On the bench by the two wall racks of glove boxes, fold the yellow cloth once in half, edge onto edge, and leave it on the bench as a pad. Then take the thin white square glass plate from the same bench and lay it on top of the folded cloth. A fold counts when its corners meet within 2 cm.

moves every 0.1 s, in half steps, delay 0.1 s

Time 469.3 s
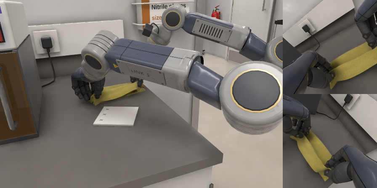C522 R496562424489599494416494554000t515538625i522551626m504550626r488547622l472549610e597541395 L466564403493596528554528421000t520453621i520439626m503445625r488450621l472448609e544534322

R502506502520500512500
R502504500514500508500
R502504500510500506500
hold
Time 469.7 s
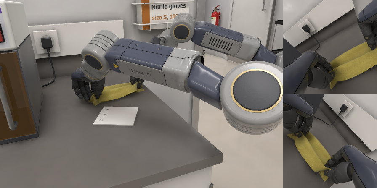C522 R496562424481598508417479552000t515538625i522551626m504550626r488547622l472549610e601546394 L466564403493596528554528421000t520453621i520439626m503445625r488450621l472448609e544534322

hold
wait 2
R502502504500500500500t505540478i496476488m501486492
R502502506502500502500t503527487i498487494m501495496r499506500l499505500
R504502508t500503497i499505499m500511500r499518502l499514501
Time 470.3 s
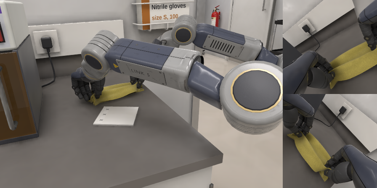C522 R496562424479597510417477552000t516538625i522551626m505550626r488547622l472549610e602546395 L466564403493596528554528421000t520453621i520439626m503445625r488450621l472448609e544534322

R504502508t499488500i499516500m499516499r500518500l500522500
R504502508498502498500t499485500i499518500m499514499l501516500
R504500508t500483501i499516499m500512499r501508499l501508499
R504498508496500498500t500487500i499506499m500506500l501503499
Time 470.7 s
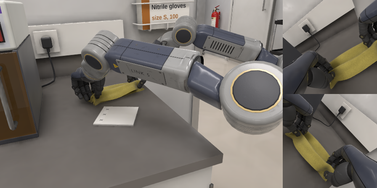C522 R496563426480597510418477552023t515529624i521568626m504566625r488565622l472570610e601546395 L466564403493596528554528421000t520453621i520439626m503445625r488450621l472448609e544534322

R504500508496500498500t499490500i500500499m500503500
R502500508496500498500i500498500
R500498506496500498500t500506500i500499500m500499500r500497500l500497500
R500498504t501518497i500496499m500497499
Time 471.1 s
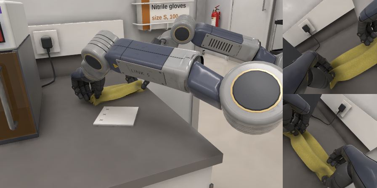C522 R496563427481598507417480553036t515519624i521570625m504570625r488569622l473572609e600545396 L466564403493596528554528421000t520453621i520439626m503445625r488450621l472448609e544534322

R500498502t502530492i500490497m500494498
Rt503531489i500486496m500493497
Rt501515495i500492498m500495499r500498500l500498500
Rt500501501i500498500r500497500l500497500
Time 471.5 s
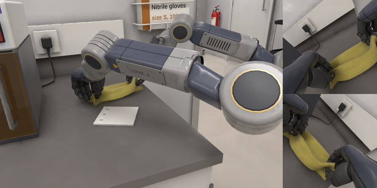C522 R496563428482598506417481553003t517545618i521562623m504564623r488566622l472568609e600545396 L466564403493596528554528421000t520453621i520439626m503445625r488450621l472448609e544534322

Rt499496502i500499501m500499501r500497500l500496500
Rt499494503i500500501m500500501r500497500
Rt499494503m500500501r500497500l500497500
Rt500503500i500496499m500498500 L502498500t501473484i500526489m502509495r500499500l500499500
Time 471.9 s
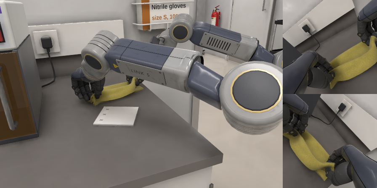C522 R496563428482598507417481553008t516540621i521563624m504563624r488562622l472564609e600545396 L466564403493596528554528421000t520453621i520439626m503445625r488450621l472448609e544534322

Rt502518492i499489496m500493498l500498500 L502496502t498489494i501514494m501500498r499492501l499492501
Rt504530484i499483494m501490497r500498500 L500494504t496512502i501498498m501489500r499483501l499485501
Ri499484494m501491497l500498500 L500494506498500500500t494524503i500490499m500486500r500480501l500483500
Rt504527485i500483494r500498500 L500492508496500498500t494527504i500489500m500485501r501487499l501487500
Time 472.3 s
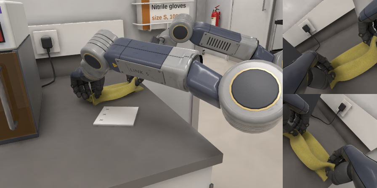C522 R496563428482598507417481553001t516544621i521561624m505559624r488560622l472562609e600545396 L465563403493596528554527420012t517463623i521436625m504436624r487434622l471434610e543533322

Rt504527484m500491496r500498500l500498500 L500494508496500498500t497519502i500491500r501493499l501492499
Rt504528484i499481493r500498500l500498500 L500496508496500498500t499506501i500497500m500496501
Rr500498500 L498496506496500498500t500501500
Rm500490496l500498500 L498496506496500498500m500501500
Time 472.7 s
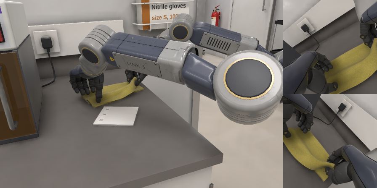C522 R496563428481598507417481553000t516545621i521561624m504559624r488557622l472559609e600545396 L465562405495597525555524420037t515479625i521428625m504427626r488427621l472426609e542530325

Rt504529483i499480492r500498500 L500496506496500498500
L500496506496500498500t500499500
Ri500479492m501490496 L500496504496500498500
L502492502496500498500
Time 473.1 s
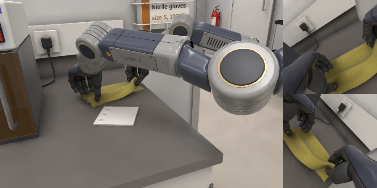C522 R496563428482598507417481553000t516545621i520561624m504558624r488556622l472558609e600545396 L464562406497597522555520419036t515479625i521428625m504428625r488427621l472426609e540527328

Rl501499500 L504484500496500498500
Rm500489496 L506476500496500498500
Rr500499500 L508472496496500498500
R504496500t504530482 L506476496
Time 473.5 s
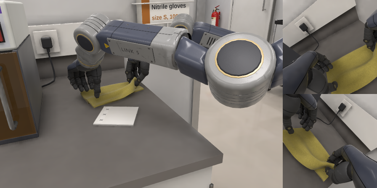C522 R496563428482598507417481553000t517544621i522561625m503558625r488555622l473557609e600545396 L464558405499598519555517418035t515478625i521428625m504428625r488427621l472426609e539525328

Rt504531482i498479491l500499500 L504486496498500500500
R502498500
Ri498478491m501492496r499499500
Rl500499500
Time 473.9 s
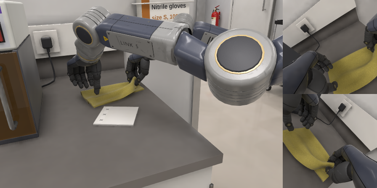C522 R496563427482598507417481553000t515546621i518561625m503554623r488554622l473556609e600545396 L464557405499598518555516418035t515478625i521428625m504428625r488427621l472426609e539524327

hold
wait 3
L508504496498500498500t500499500i500501500m500501500r500504500l500503500
L510510492496500498500t501490498i500505499m500503499
L514516486494500496500t500497500i500503500m500504500r500502500
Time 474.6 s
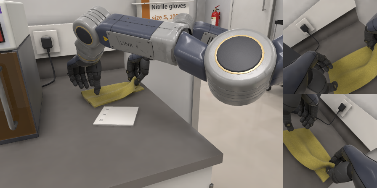C522 R496563427482598506417481553000t515546621i515562625m503554623r487554622l473555609e600545396 L465557404500598517555515418034t515478625i521428625m504428625r488429621l472428609e539524327

L516520484492500496500t501491498i500505499m500503499r500501500
Ri504477491 L514522488494500496500t502482495i499510498m500506499
L510520494496500498500t500502500i500500501m500500501
L506516498t499508502i500497501m500499501
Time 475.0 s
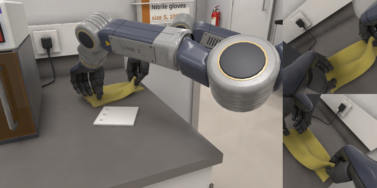C522 R496563427482598507417481553000t516546621i516562625m503554623r487554622l473555609e600545396 L467562401503599513556509418012t516463621i521437624m504434624r488431621l472429609e540526326

L504510500
L502506500
Lm500498500
Lt500503500i500498500
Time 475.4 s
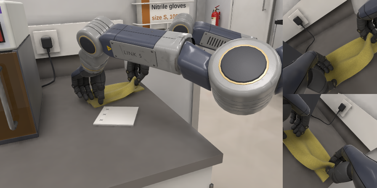C522 R496562427481598507417481553000t516546621i516562625m503554623r487554622l473555609e600545396 L468564401502599513556509417025t515473624i521433625m504433625r488431621l472429609e540527326

Lt500503501
Lt500498501i500503501m500503501r500504500l501504500
L502502502502500502500l501505500
L502504502504500502500t500496500i500504500m500504500r500505500l500505500
L502504502t500495500i500507500m500505500r500505500l500504500
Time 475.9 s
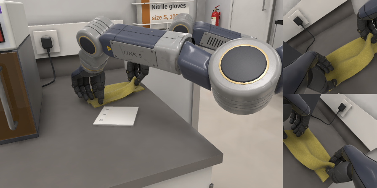C522 R496563427481598507417481553000t516546621i516562625m503554623r487554622l473555609e600545396 L467564401501599514556511418021t516471625i521435626m504435625r488435621l473433609e540528325

L500504504t499495500i500507500m500505500r500505500l500505500
L500504506500500500500t499496500i500506500m500504500r500505500l500505500
L500504506t499495500i500507499m500505500r500505500l500504500
L500504504t500495500i500507500r500505500l500504500
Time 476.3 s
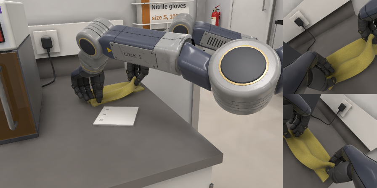C522 R496563427481598507417481553000t516546621i516562625m503554623r487554622l473555609e600545396 L467564402501599515556512418009t515465625i521442626m504441625r488441622l472439609e540527327

L500504504t500495500i500506500m500504501r500505500l500505500
L500504504t500494500i500507499m500504501r500505500
L500504506t500493499i500507498m500504500r500505500l500505500
Lt500494499m500505500r500505500l500505500
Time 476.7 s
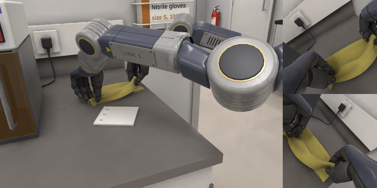C522 R496562427481598507417481553000t516546621i516562625m503554623r487554622l473555609e600545396 L466564403501599515556512418002t515463626i521448626m504446625r488447622l472444609e540526328

L502506502t500496499i500503499m500505500r500505500l500505500
L502506502m500505500r500504500l501505500
Lt501487496i499506498m500502499
Lt503470488i498514494m500506496
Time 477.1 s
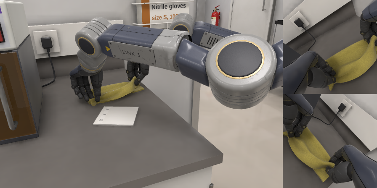C522 R496562427481598507417481553000t516546621i516562625m503554623r487554622l473555609e600545396 L466564404501599515555512418000t514465626i522450625m504450626r488452622l472450609e540526329

Lt506456478i497521490m501510494
Lt507453473i496524487m501512493
L502506500t507454474i496523488
hold
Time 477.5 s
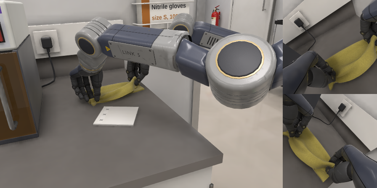C522 R496562427481598507417481553000t516546621i516562625m503554623r487554622l473555609e600545396 L466564404501599515556512418000t515462625i522451625m506449625r488453622l473451609e540526329

hold
L504506500
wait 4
R502496502 L502500502
R502492500 L502492502
R500486500 L500480506
R500482500 L498470508
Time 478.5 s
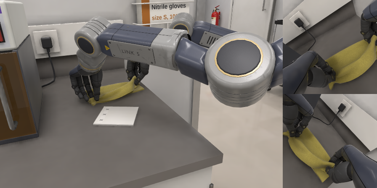C522 R496562427482598506417481553000t516546621i516562625m503554623r487554622l473555609e599544396 L465563404502599515556511418000t515460625i521453625m506448626r488453622l473451609e539524329

R500482500 L498470510
R500486500 L500476510
R502490500 L500482508m499514493
R502494500 L500488506
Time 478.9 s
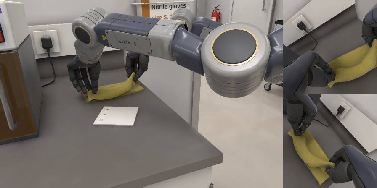C522 R495559427481598506417481553000t516546621i516562625m503554623r487554622l473555609e598543396 L464557406501599515556511418000t514459625i521455624m506447626r488453622l473451609e538521332

R502496500
hold
hold
R506496496496500498500
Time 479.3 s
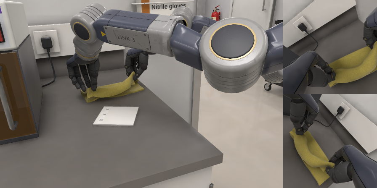C522 R495558427482598507417481553000t516546621i516562625m503554623r487554622l473555609e598543395 L464557406501599515556511418000t515459625i521454624m508447626r488453622l473451609e538520332

R510494490494500496500
R512492486492500496500
R514492486492500496500
R512494490494500496500
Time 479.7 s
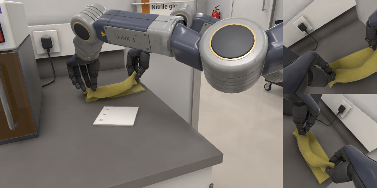C522 R497557424484599501417486554000t516546621i516562625m503554623r487554622l473555609e598542394 L464557406501599515556511418000t515459625i521454624m508447626r488453622l473451609e538520332

R508496494496500496500t505530482
R504496498
R504498500
Ri503476491r500499500
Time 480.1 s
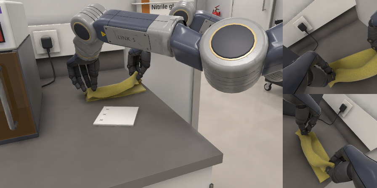C522 R498556423486599500417489554000t515546621i515562625m503554624r487553622l473555609e597541394 L464557407501599515556511418000t515459625i521454624m508447626r488453622l473451609e538520332

hold
Rt505529482
Rt503519490i504482494m501497499r500504500l499504500
R504498500t501497500i505496498m500508501r500512500l500508500
Rt499480503i504506500m501514502r500516500l500511500
Rt498477503i503508500m501515501r501511500l500509500
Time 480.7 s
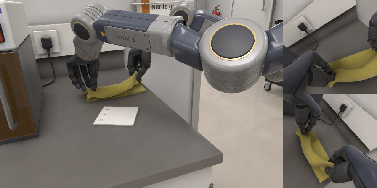C522 R498556423486599500417489554005t517541622i520562625m503561625r487563622l472563609e597541394 L464557407501599515556511418000t515459625i521454624m508447626r488453622l473451609e538520332

Rt498479502i502509501r501507500l500509500
Rt499492500i501504500m500503500
Rt500499500
Rt500502500
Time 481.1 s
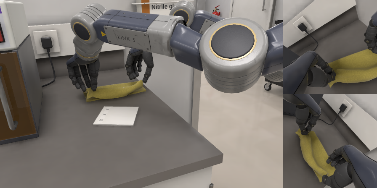C522 R498556423486599500417489554031t515523624i522570625m504569625r488570622l472572609e597541394 L464557406501599515556511418000t515459625i521454624m508447626r488453622l473451609e538520332

hold
R504500498
hold
R504498498
hold
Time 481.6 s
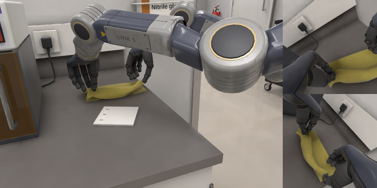C522 R498556422486599500417489554030t515524624i522570625m504569625r488570622l472572609e598541394 L464557406501599515556511418000t515459625i521454624m508447626r488453622l473451609e538520332

R504498500
R504498500
R504500498
hold
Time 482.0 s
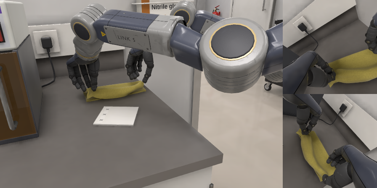C522 R499556422486599500417489554030t515524624i522570625m504569625r488570622l472572609e598541393 L464557407501599515556511418000t515459625i521454624m508447626r488453622l473451609e538520332

R504498500
hold
hold
R504502500500506502500
R504504498502512506500
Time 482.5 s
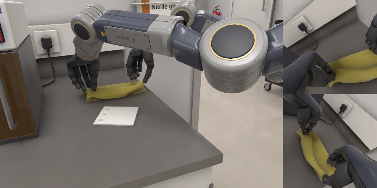C522 R499557422486599500418488556030t515524624i522570625m504569625r488570622l472572609e598542393 L464557407501599515556511418000t515459625i521454624m508447626r488453622l473451609e538520332

R506508496506520508500
R508510496508526508500
R506514496506524506500
R506514498504518506500
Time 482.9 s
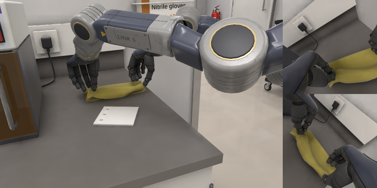C522 R499559421481598507429481568030t515524624i522570625m504569625r488570622l472572609e601544392 L464557406501599515556511418000t515459625i521454624m508447626r488453622l473451609e538520332

R504512500502512504500 L502498500
R504512500
hold
hold
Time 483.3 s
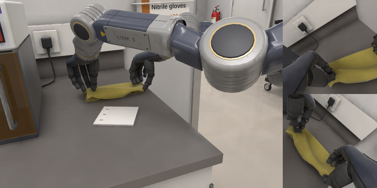C522 R500562421480598509433479571030t515524624i522570625m504569625r488570622l472572609e602545392 L464557406501599515556511418000t515459625i521454624m508447626r488453622l473451609e538520332

hold
R502500502498500500500t500504500i499496500m500495500r500494500l500495500
R502500502496500498500
R502500504t500504500i500496500m500495500r500494500l500495500
Rt500504500i500496500m500495500r500494500l500495500
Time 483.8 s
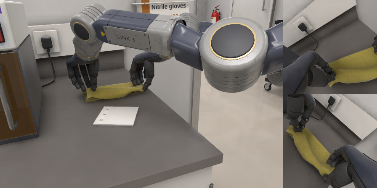C522 R500562421481598507433481571023t515527624i521566625m504565625r488565622l472567609e602545392 L464557406501599515556511418000t515459625i521454624m508447626r488453622l473451609e538520332

R502498502t500504500i500496500m500495500r500494500l500495500
R500498502t500504500i500496500m500495500r500494499l500495500
Rt500504500i500496500m500495500r500494499l500495500
R502498502t500504500i500496500m500495500r500495500l500495500
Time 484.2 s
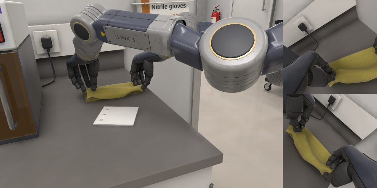C522 R499562422481598507433481571014t515532624i521562625m504559625r488558622l472561609e601544392 L464557406501599515556511418000t515459625i521454624m508447626r488453622l473451609e538520332

R502498502t500504500i500496500m500495500r500496500l501495500
Rt500504500i500496500m500494500r500495500l501494500
R502498502t500505500i500496500m500494500r500495500l500494500
Rt500505500i500495500m500494499r500495500l500495500
